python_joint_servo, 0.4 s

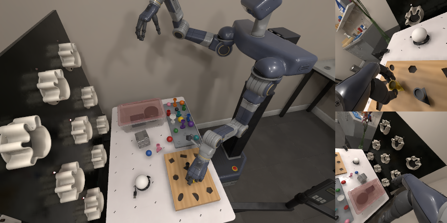R joints 23 110 -35 56 72 -109 3, 552 -150 571, 0 0 -100, 85 52 0, 96, tips 15 -12 123, 21 106 124, 4 106 125, -13 107 122, -28 104 102. L joints 23 12 7 102 -10 -75 13, 450 431 71, 3 1 -100, -72 -69 -3, 22, tips 15 -28 124, 24 -64 126, 7 -65 125, -10 -43 56, -22 -42 51. Torso joints 617. Base. Camera 605 750 881, -10 -70 -70, -99 17 -3
right.servo_j([0.401, 1.927, -0.606, 0.975, 1.265, -1.910, 0.044])
right.gripper.move(0.096)
right.move_thumb(0.015, -0.012, 0.123)
right.move_index(0.021, 0.106, 0.124)
right.move_middle(0.004, 0.106, 0.125)
right.move_ring(-0.013, 0.107, 0.122)
right.move_little(-0.028, 0.104, 0.102)
left.servo_j([0.399, 0.205, 0.128, 1.772, -0.169, -1.315, 0.226])
left.gripper.move(0.022)
left.move_thumb(0.015, -0.028, 0.124)
left.move_index(0.024, -0.064, 0.126)
left.move_middle(0.007, -0.065, 0.125)
left.move_ring(-0.010, -0.043, 0.056)
left.move_little(-0.022, -0.042, 0.051)
torso.move(0.617)
base.move(0.000, 0.000, 0.000)

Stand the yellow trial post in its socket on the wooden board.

left.servo_j([0.398, 0.219, 0.127, 1.785, -0.171, -1.342, 0.222])
left.gripper.move(0.031)
left.move_thumb(0.015, -0.023, 0.124)
left.move_index(0.024, -0.070, 0.126)
left.move_middle(0.007, -0.071, 0.125)
left.move_ring(-0.011, -0.043, 0.056)
